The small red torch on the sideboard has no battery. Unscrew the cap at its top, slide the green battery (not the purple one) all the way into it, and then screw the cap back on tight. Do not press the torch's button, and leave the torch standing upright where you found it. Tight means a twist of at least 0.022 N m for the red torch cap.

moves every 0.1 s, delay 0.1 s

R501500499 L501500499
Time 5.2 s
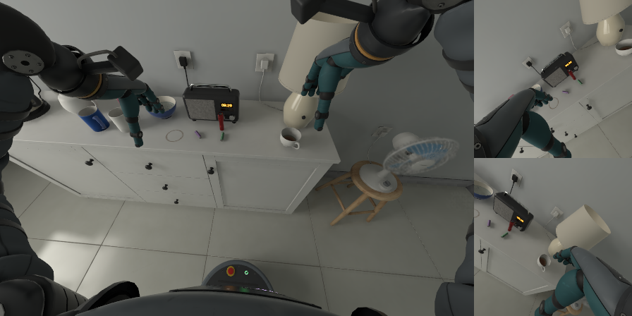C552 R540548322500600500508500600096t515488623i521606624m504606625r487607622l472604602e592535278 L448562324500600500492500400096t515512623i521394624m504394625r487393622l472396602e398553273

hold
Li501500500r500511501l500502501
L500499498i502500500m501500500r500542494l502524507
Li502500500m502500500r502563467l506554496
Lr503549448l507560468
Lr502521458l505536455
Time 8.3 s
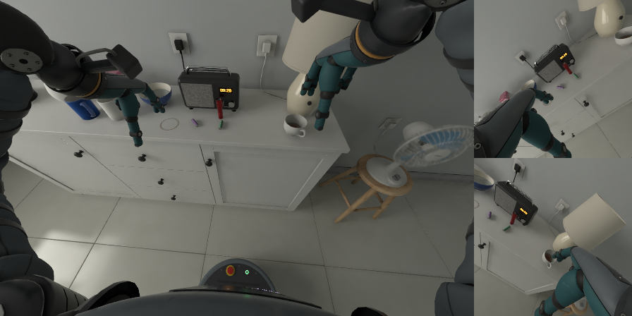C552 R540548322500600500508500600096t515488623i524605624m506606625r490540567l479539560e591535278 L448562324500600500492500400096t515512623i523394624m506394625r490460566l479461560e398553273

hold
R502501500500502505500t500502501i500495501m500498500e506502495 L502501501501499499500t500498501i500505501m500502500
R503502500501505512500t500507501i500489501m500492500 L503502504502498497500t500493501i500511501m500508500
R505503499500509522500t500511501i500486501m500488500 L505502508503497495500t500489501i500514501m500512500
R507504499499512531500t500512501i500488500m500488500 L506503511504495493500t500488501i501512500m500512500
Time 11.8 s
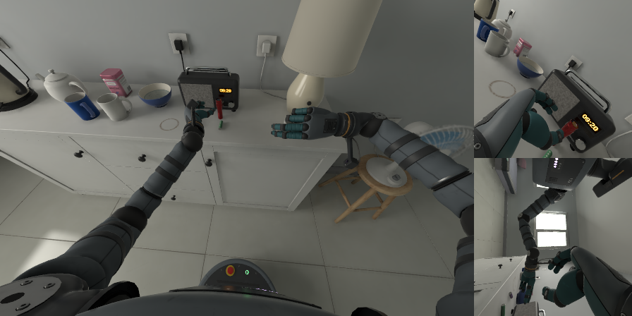C552 R528577335425550543434450444034t515522625i524571625m506572625r490540566l478539559e599561269 L471596386552523583585501447038t515479625i524427625m507426625r490460566l479461560e436600276

R485510508480494484500 L509511505505500496500
R490506504488496490500 L506507502503500498500
R495502501495498495500 L502502500
hold
hold
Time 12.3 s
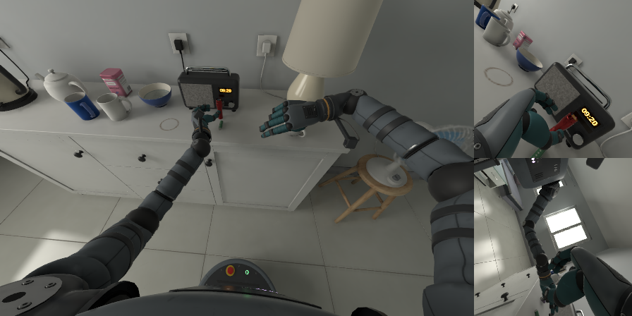C552 R524581337433570526429451449034t515522625i524571625m506572625r490540566l478539559e592556278 L474599387552517584585500447038t515479625i524427625m507426625r490460566l479461560e441601275

L500499499
hold
hold
R499499498 L499499498
L499498498
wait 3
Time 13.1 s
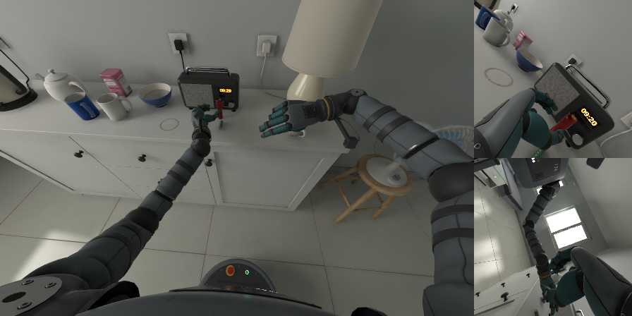C552 R524581337433570526429451449034t515522625i524571625m506572625r490540566l478539559e592556278 L474599387552517584585500447038t515479625i524427625m507426625r490460566l479461560e441601275

L501501501t500498500m500501500
L503502504t500492498i500503499m499503499r500500499l500500499
L505504508t500498500i500502500m500502500r500500499l501500500
L507506511501501500500t500496500i500502500m500502500
L508507513t501490498i499505500m500505499r500500498l500500498
L507506513500500499500t500499500i500501500m500501500r500500501l499500500
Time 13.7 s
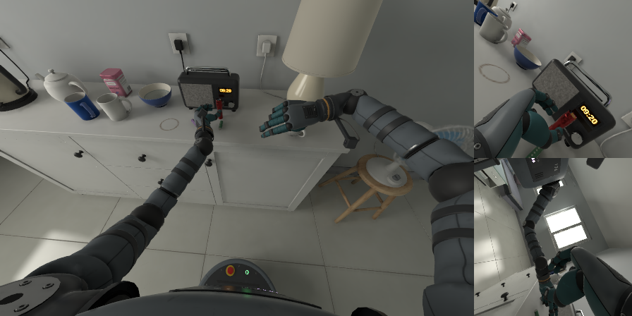C552 R524581337433570526429451449034t515522625i524571625m506572625r490540566l478539559e592556278 L477601392553516583584501446030t515474624i524429625m506429625r490460565l479461559e446600279

L505504509t500505500r500500501l500500501
L503502505t499508501
R499499498
L500499499
hold
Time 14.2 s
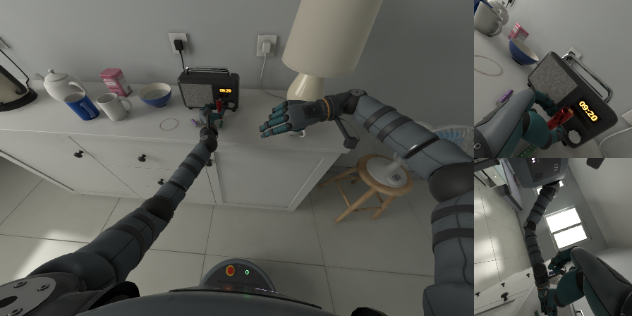C552 R524581337433570526429451449034t515522625i524571625m506572625r490540566l478539559e592556278 L480603396553516583584500446032t515477624i524430625m506430625r490460566l479461560e450598281

Lt500498500i500502500m500502500
Lt500492500i500508500m500508500
Lt500496500i500503500m500503500
Lt501493499i500502499m500503499r500500499l500500499
Lt500500501i500502500m500502500r500499500l501500500
Lt500497500i500503500m500504500r500500501l501500500
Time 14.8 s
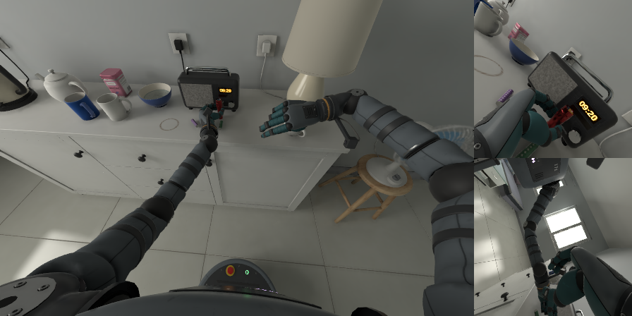C552 R524581337433570526429451449034t515522625i524571625m506572625r490540566l478539559e592556278 L480603396553516583584500446020t515470624i524435625m506435625r490460566l479461559e450598281

Lt500503501m500504501r500500501
Lt500499500i500499500m500502500
Lt501489497i499503499m500503498r500500498l500500499
Lt502480494i499507498m499506497r500500497l500500497
Lt502477492i499511497m499509496r500500497
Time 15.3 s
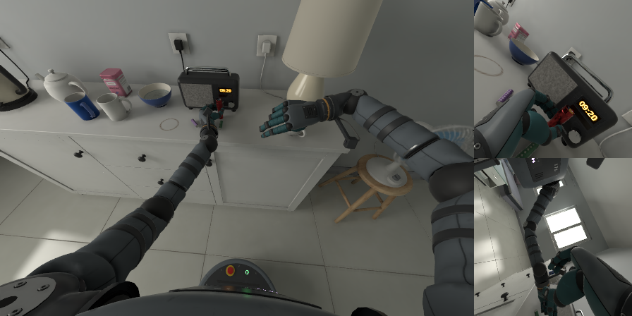C552 R524581337433570526429451449034t515522625i524571625m506572625r490540566l478539559e592556278 L480603396553516583584500446017t516469624i523436625m506437625r490460565l479461558e450598281

Lm499510496r500500497l501500497
Lr500500497
Lr500500497l501500498
Lr500500497l500500498
hold
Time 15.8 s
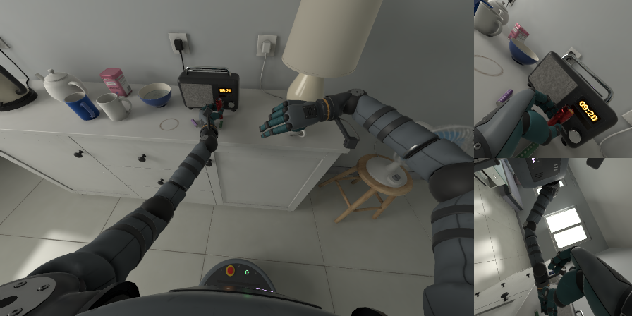C552 R524581337433570526429451449034t515522625i524571625m506572625r490540566l478539559e592556278 L480603396553516583584500446016t515468624i524437625m506438625r490460560l479461554e450598281

L499495499r500499497l500500498
L500491498
L501485495501500501500
L504481491502499503500r499499499l500499499
L509483480504499507500e496505493
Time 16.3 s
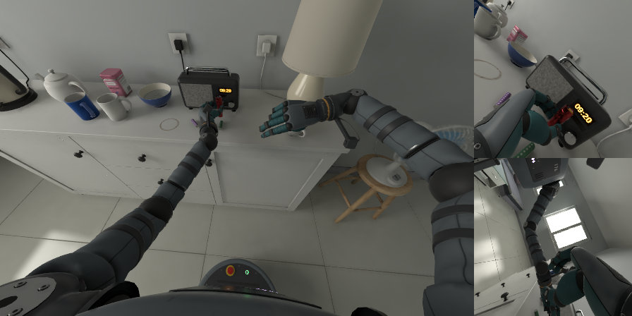C552 R524581337433570526429451449034t515522625i524571625m506572625r490540566l478539559e592556278 L480598394552516584585502447016t515468624i524437625m506438625r490459557l479460552e449598281

L515488468506498511500e497511486
L520494458508497515500i498511496r500499499l500499499e501516479
L525497452509497517500e504518475
L527499449510497518500e504516475
L528500448510498519500
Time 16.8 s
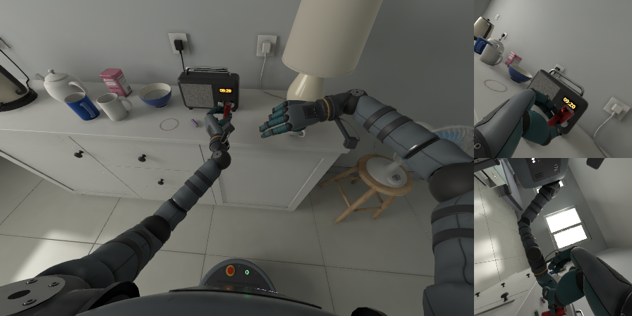C552 R524581337433570526429451449034t515522625i524571625m506572625r490540566l478539559e592556278 L492595372543518589582533454016t515468624i523437625m506438625r490458556l478459551e448607269

L528500448509498520500
L528500448508497520500
L527500451508497519500
L524500456507498517500
L517500468505499512500
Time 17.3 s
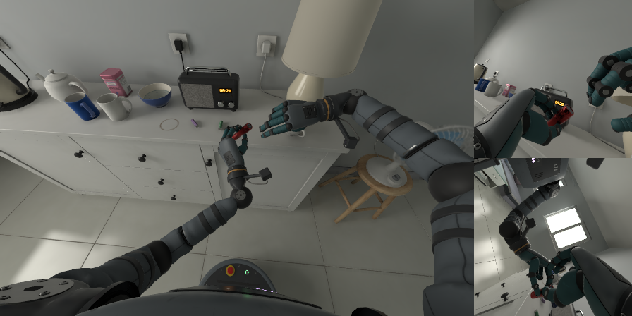C552 R524581337433569526429451449034t515522625i524571625m506572625r490540566l478539559e592557278 L506595346532519593566566464016t515468624i523437625m506438625r490458556l478459551e451612257

L510500480503499508500
L505500490502500504500
hold
hold
hold
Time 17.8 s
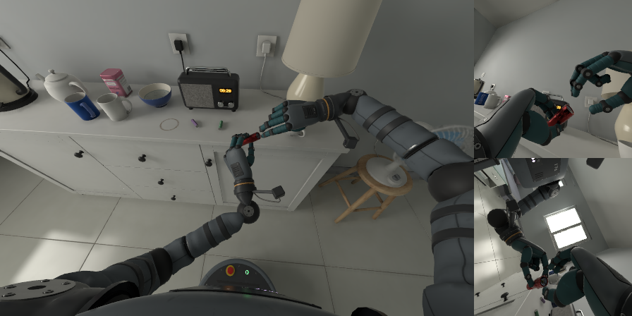C552 R524581337433569526429451449034t515522625i524571625m506572625r490540566l478539559e592557278 L509595341530518594561572467016t515468624i523437625m506438625r490458556l478459551e452613255

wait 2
R497501499t500503500m500499500 L499500498501500501500t501480493r500499499l500499500
R495503500t500507499i500497500m500497499r500500499l500500499 L499500497
R491507501499499499500t500502500i500499500m500499500r500500501l501500500 L499500498500500501500
R488510503t500499500r500500501
R487511503l500500501 L499499499
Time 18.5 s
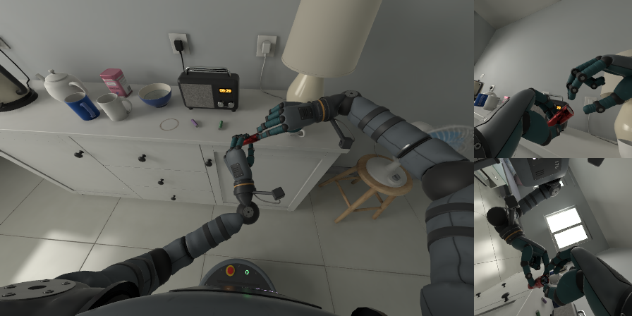C552 R521584338433570525429451449030t515526624i524570625m506570625r490540566l479539559e589558280 L509595340530518594560573467016t514468624i523437625m506438625r490457556l478458551e451613255

R488510502
R491507501t500499500
R494505501
hold
hold
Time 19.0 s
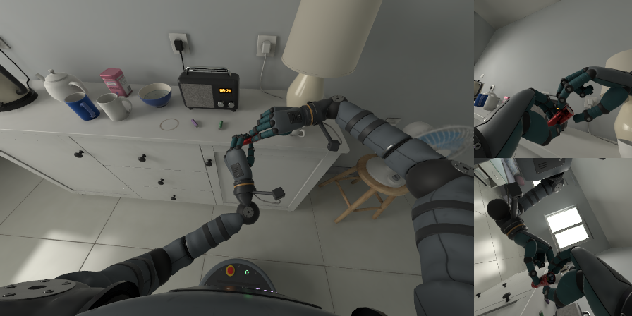C552 R517588339433570525429451449031t515524624i524570625m506570625r490540566l478539560e586560282 L509595340530518594560573467016t514468624i523437625m506438625r490457556l478458551e451613254

hold
R499499498501499500500t500505500i500496500m500495500 L499499499500501499500
R499499498502498500500 L498498499499501498500
R498500499502498499500t500505500i500496500m500495500
R498500499502498499500t500504500i500495500m500496500 L499499499499501500500
R499499499502498499500t500503499i500499500m500498499r500500499l501500499 L499499499
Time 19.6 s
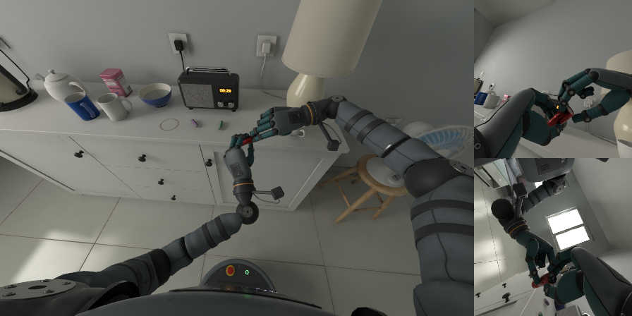C552 R517588339433570525430452446022t515529624i524566625m506565625r490540566l478539560e586559283 L509595340531519593561571465016t514468624i523437625m506438625r490457556l478458551e451613254

R499499499503497499500t500507498i499498499m500497498r500500497l501500497 L499499499499501500500
R499499499508492497500t500508498i499498499 L499498499496504501500
R500499499515485494500t500508498i499496499m500496499r500500497l501500497 L498497499493507503500e487498502
R499499499525475491500r500500497 L497496500489511505500
R498499499533466488500i500495499m500495499r500500497l500500498 L497496501485515506500
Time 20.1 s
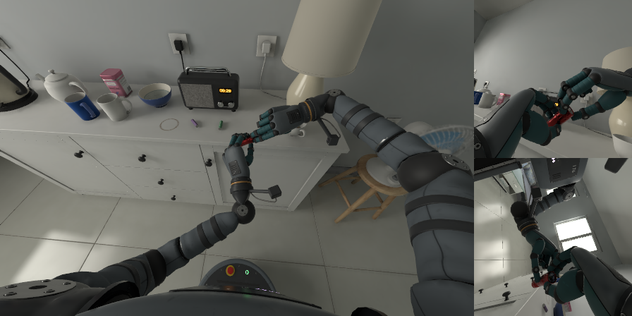C552 R517588339433570525440468427019t516531624i523565625m506565625r490540563l479539556e579556287 L509595340538528588555570454016t514468624i523437625m506438625r490457556l478458551e445613254

R498499498536463486500r500500497l500500498 L496496501484517506500e472491514
R499499498536462485500t499509497m500495498r500500497l500500498 L497495502484518506500t503480493m500511495
R499499498536462485500t499510497i499495499m500494498r500501497l500501498 L497496503483518506500
R499499498536462486500t500511497l500501498 L497496503483517507500
R499499498536462486500r500501498l500501498 L498497503483517507500
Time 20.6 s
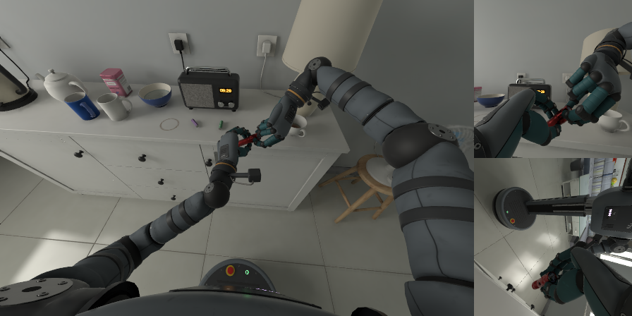C552 R517588339433570525505538408018t515531624i524563625m506564625r490540558l479540553e573545291 L508594341557557559527555421016t514469624i523438625m506438625r490457556l478458551e430604266

R500499498536462486500r500501499 L499497504483518506500
R500499498536462486500e513486492 L499497504483517506500
R500499497536462487500r499501499l500501499 L500497504483517507500
R500500497536462486500 L500497505482517507500
R500500497536462486500 L501498505482517507500
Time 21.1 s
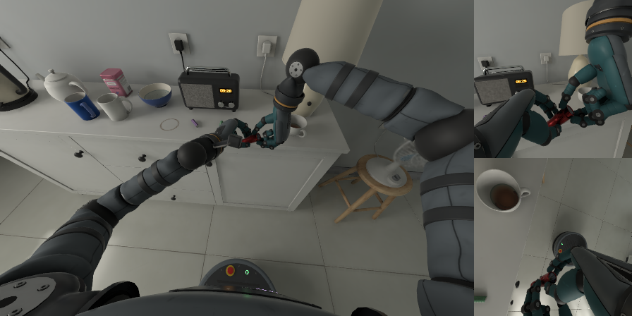C552 R517587339433570525566572478018t515531624i523563625m506564625r490542556l478541551e581538286 L508594341561577518492528404016t514469624i523438625m506438625r490457556l478458551e420585281

R499500497536462486500r500502499 L501498505483517507500
R500500497536462486500 L502499505483517506500
R501501498536462487500e523507482 L502499505483517506500
R501501498535463487500 L502500504484516507500
R501501499530469489500 L503501503486514506500
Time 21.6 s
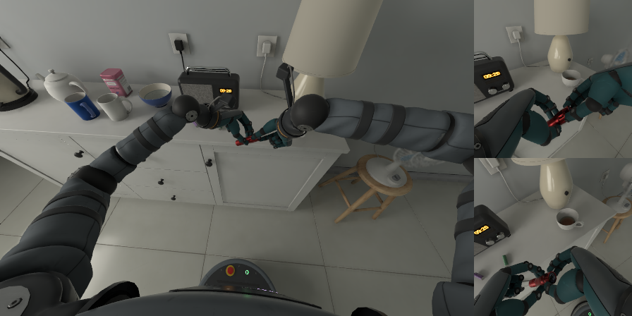C552 R516587338433570525562534571018t516531624i524564625m506564625r490543556l478542551e594541277 L508593343549583473459494409016t514469624i523438625m506438624r490457556l478458551e427572293

R501501499523476492500t500508498i500496499m500495498 L502501502489511504500
R501501499514485495500t500503499i500499499m500498499 L501501501493507502500
R500501499507493498500t500499500i500501500m500501500 L500500500497503501500
Rt500499500m500501500
R500500499497503501500t500498500i500502500m500502500 L499499498502499500500
